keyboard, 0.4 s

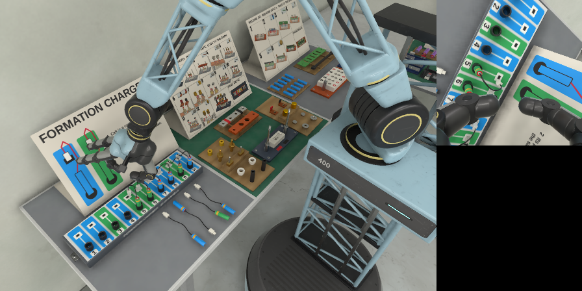R -265 738 628, -37 93 4, -90 -37 22, 23, tips 0 -24 158, 30 124 157, 0 22 160, -30 125 157. Base. Camera 915, 0 70 71, 100 -1 0

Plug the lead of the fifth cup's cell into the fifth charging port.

> a5 f5 w7 i3 q15 l5
